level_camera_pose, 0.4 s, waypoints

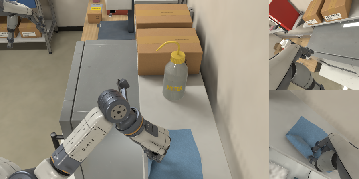R 42 653 448, -8 100 0, 100 8 0, 0, tips 18 44 123, 24 55 125, 6 36 72, -9 33 67, -20 33 63. L -344 501 785, 0 100 0, -69 0 -73, 96, tips 15 12 123, 21 -106 124, 4 -106 125, -13 -107 122, -28 -104 102. Camera 2124, 0 68 73, 100 0 0
R510663362492600500600508500000t500500500i500500500m500500500r500500500l500500500 L414625446500600500431500427096t500500500i500500500m500500500r500500500l500500500

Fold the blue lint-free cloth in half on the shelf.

R514664362483599499599517501000t503507497i498493497m500499500l501500500
